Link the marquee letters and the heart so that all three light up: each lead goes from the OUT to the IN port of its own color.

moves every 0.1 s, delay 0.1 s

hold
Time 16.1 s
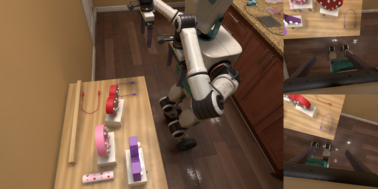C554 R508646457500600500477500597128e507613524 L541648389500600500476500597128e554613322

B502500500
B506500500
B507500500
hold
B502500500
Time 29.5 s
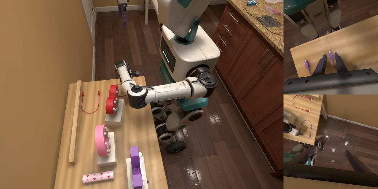C554 R472648504500600500477500597128e517614553 L490731421526597498492500400035e497645354

hold
hold
hold
hold
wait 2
L510493499501506500500
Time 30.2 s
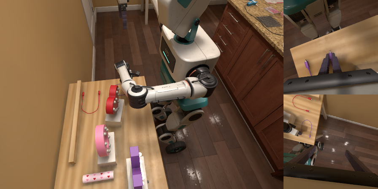C554 R472648504500600500477500597128e517614553 L490731421526597498492500400012e497645354

L520485496502513500500
L526484486504520499500
L531487474504527497500
L532491463505532497500
L532494457505535496500
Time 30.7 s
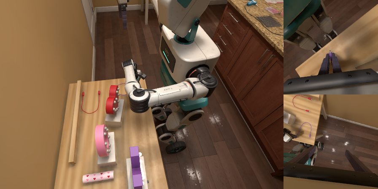C554 R472648504500600500477500597128e517614553 L504724411526597495452508413012e500641343

L529497454504536495500
L524499452503536495500e516496468
L518500451503536494500e518496469
L513500450502536494500e519497471
L506500450501535494500e519497474
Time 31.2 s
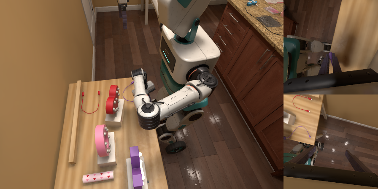C554 R472648504500600500477500597128e517614553 L515724387527595485411518457012e508640327

L500499450500535494500e519494476
L494500451500536493500
L488500451499536493500
L482500451498536494500
L477500451497536495500
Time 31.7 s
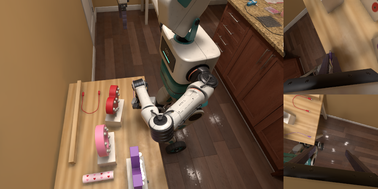C554 R472648504500600500477500597128e517614553 L513723360522592469407530521012e519637314

L473500451496536495500
L470499453496536495500
L467498454496536496500e518490488
L465498456495535497500
L465497459495532498500
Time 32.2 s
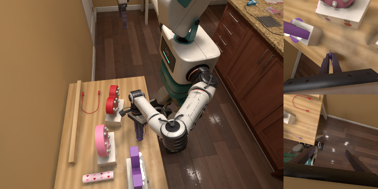C554 R472648504500600500477500597128e517614553 L496723332502588453448541575012e531633305

L466497462495529498500
L470498467495525499500
L474498474496520500500
L480499481498514500500e511507494
L484500487499509500500e508508495
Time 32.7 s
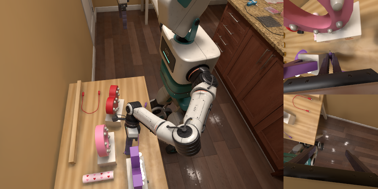C554 R472647504500600500477500597128e517614553 L481722315484585450484548586012e540633300

L491500493499505500500
hold
hold
hold
L495501500
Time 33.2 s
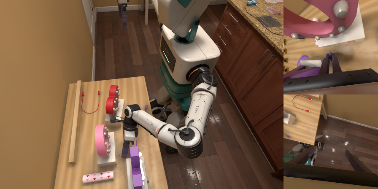C554 R472648504500600500477500597128e517614553 L479722314481585450487549587012e541634300

L491502500
L490501499
L490501499
L490501499
L491501500
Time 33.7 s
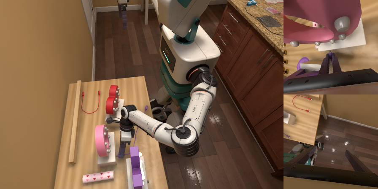C554 R472648504500600500477500597128e517614553 L474723313482585450487549587012e538634301

L489500500
L488500500
L489500500
hold
hold
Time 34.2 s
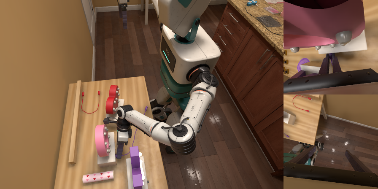C554 R472647504500600500477500597128e517614553 L472723313484585449487549586012e535634302

L496500500
L499499501501501502517
L499499501
L499499501
hold
L501499501
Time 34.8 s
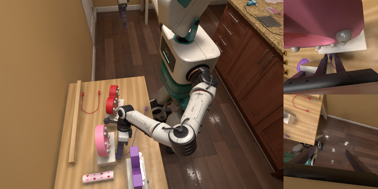C554 R472648504500600500477500597128e517614553 L472722313482585450487548587029e536634302

L508494506500503501500
L515488514501507500500
L518486527504513500500
L517487540505519499505
L514493549506524499500
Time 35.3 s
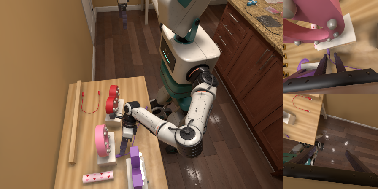C554 R472648504500600500477500597128e517614553 L477718320476586455496546589029e542632299

L511498554507527498506
L511501556508529496500
L513502556508530496504e500496501
L515503557508531495500
L518503557507532494504
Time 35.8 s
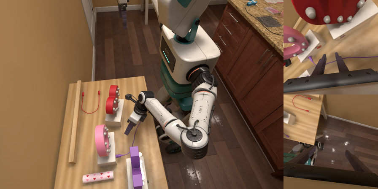C554 R472648504500600500477500597128e517614553 L484717349463591482543534584039e544631298

L521502554506532493500
L524501551506531493500
L529501546505530493500
L530502540504527493500e486495508
L525503529502521494500e486493508
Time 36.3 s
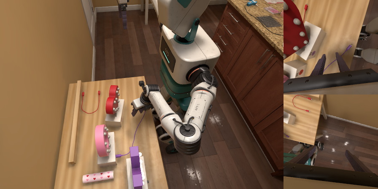C554 R472648504500600500477500597128e517614553 L496717377474596512587518547043e538630302

L519504520501515496500e486482512
L516505516502513497500e485455525
L512507510501511497500e485445533
L509509506500508497500e486459533
L505508503e490480521
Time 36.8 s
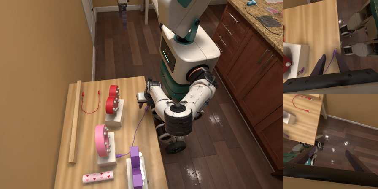C554 R472648504500600500477500597128e517614553 L507720388486597521598510518043e529613313

hold
hold
hold
L500508502500501500500
L500516503
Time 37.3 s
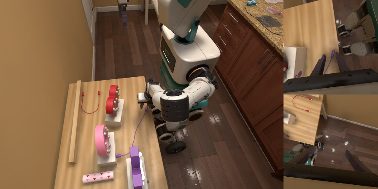C554 R472648504500600500477500597128e517614553 L508722389488597521599509515043e527608318

L500518502
L500515501
L500510501
L500506500
L501503500
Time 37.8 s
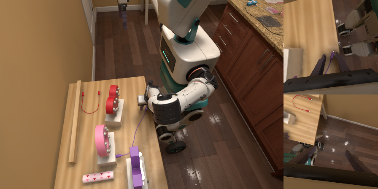C554 R472648504500600500477500597128e517614553 L508730390489597521599509514043e521616319

hold
L500500500
L499500500500500500460
L499500500500500500460
L500501500500500500460
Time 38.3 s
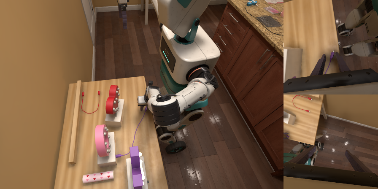C554 R472648504500600500477500597128e517614553 L508731390489597521599509514043e521616319

hold
L500500500500500500472
hold
hold
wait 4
L495490499500496500500
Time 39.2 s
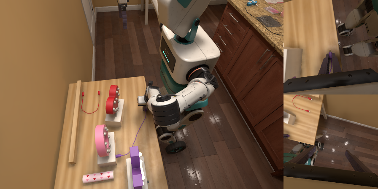C554 R472648504500600500477500597128e517614553 L508731390489597521599509514012e521616319

L489480497500489499500
L486481491500481499500
L484487484501473499500e517506482
L483493478501467498500e519524472
L483497475501465498500e518531472
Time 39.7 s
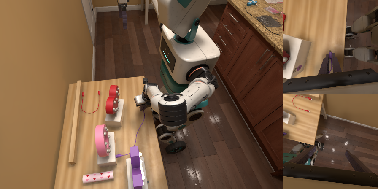C554 R472648504500600500477500597128e517614553 L502723386484597518591507540012e527613315

L483499475501464498500e515524479
L482499475501464499500e513520484
L482498476501465499500e509514490
L482498477501467499500
L482499481501472500500
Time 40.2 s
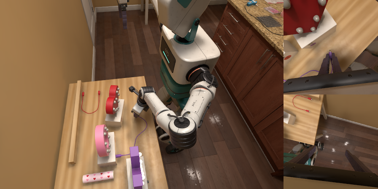C554 R472647504500600500477500597128e517614553 L492722372479597507540502592012e535626304

L482500485501477500500
L481501490501484500500
L483501495500491500500
L490501499500496501500
L497500500
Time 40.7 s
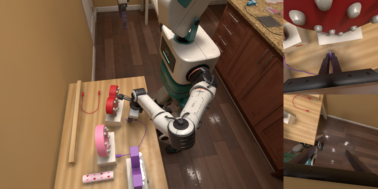C554 R472648504500600500477500597128e517614553 L483722366478598501509501600012e533627305

hold
hold
L495500501
L491501502
L490501502
